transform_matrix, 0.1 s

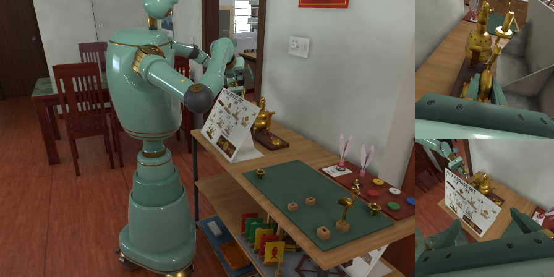R 409 -107 416, 38 61 -69, 92 -35 20, 110. L 503 341 160, 30 -78 -55, -93 -36 0, 22. Base. Camera 230 -1408 720, 3 91 -41, 100 -4 -1
right matrix: 0.122 0.916 0.383 0.409 0.706 -0.351 0.615 -0.107 0.697 0.196 -0.690 0.416; gripper: 0.110
left matrix: 0.201 -0.932 0.303 0.503 -0.513 -0.364 -0.778 0.341 0.835 0.000 -0.551 0.160; gripper: 0.022
base: 0.000 0.000 0.000

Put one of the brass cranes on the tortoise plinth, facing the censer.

right matrix: 0.123 0.916 0.381 0.409 0.706 -0.351 0.615 -0.107 0.697 0.193 -0.690 0.416
left matrix: 0.205 -0.928 0.310 0.526 -0.511 -0.372 -0.775 0.336 0.835 0.001 -0.551 0.158; gripper: 0.000
base: 0.000 0.000 0.001
